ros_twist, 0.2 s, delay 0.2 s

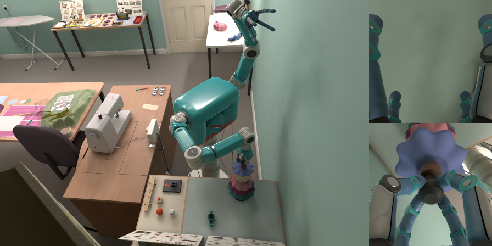R 442 -119 1128, 0 0 -100, -89 45 0, 23, tips 0 -18 123, 19 0 123, 0 19 123, -18 0 123. L 309 108 1799, 98 -14 -13, -6 -89 46, 126, tips 0 73 123, 73 0 123, 0 -73 123, -73 0 123. Base. Camera 980 -837 2326, -60 39 -70, 63 77 -11

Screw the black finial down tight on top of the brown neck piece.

right_twist: {linear: {x: 0.000, y: 0.000, z: 0.000}, angular: {x: -0.01, y: 0.00, z: -1.97}}
right_gripper: {position: 0.008}
right_thumb: {thumb_x: 0.000, thumb_y: 0.000, thumb_z: 0.000}
right_index: {index_x: 0.000, index_y: 0.000, index_z: 0.000}
right_middle: {middle_x: 0.000, middle_y: 0.000, middle_z: 0.000}
right_ring: {ring_x: 0.003, ring_y: 0.000, ring_z: -0.005}
left_twist: {linear: {x: 0.000, y: 0.000, z: 0.000}, angular: {x: 0.00, y: 0.00, z: 0.00}}
left_gripper: {position: 0.126}
left_thumb: {thumb_x: 0.000, thumb_y: 0.000, thumb_z: 0.000}
left_index: {index_x: 0.000, index_y: 0.000, index_z: 0.000}
left_middle: {middle_x: 0.000, middle_y: 0.000, middle_z: 0.000}
left_ring: {ring_x: 0.000, ring_y: 0.000, ring_z: 0.000}
cmd_vel: {linear: {x: 0.000, y: 0.000}, angular: {z: 0.00}}
